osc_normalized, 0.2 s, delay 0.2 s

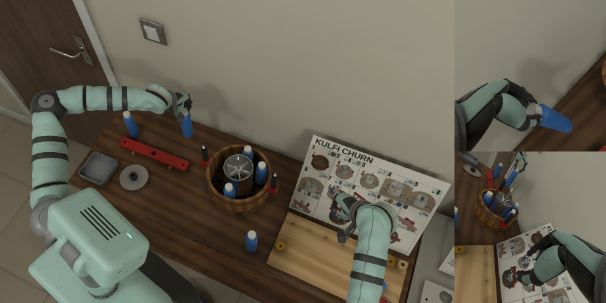R 559 -317 290, 0 0 -100, 59 81 0, 20, tips 13 16 105, 13 62 105, 6 37 62. L 582 279 247, 0 0 -100, -98 -18 0, 17, tips 13 -25 104, 19 -55 105, 3 -55 105. Base. Camera 64 -359 1352, 38 33 -86, 61 -79 -4

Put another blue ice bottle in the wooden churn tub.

[0.000, 0.000, 0.000, 0.000, 0.000, 0.000, 0.50, 0.000, 0.000, 0.000, 0.000, 0.000, 0.000, 0.000, 0.000, 0.000, 0.007, -0.278, 0.079, 0.010, 0.001, -0.071, 0.94, 0.000, 0.000, 0.000, 0.000, 0.000, 0.000, 0.000, 0.000, 0.000, 0.000, 0.000, 0.000]
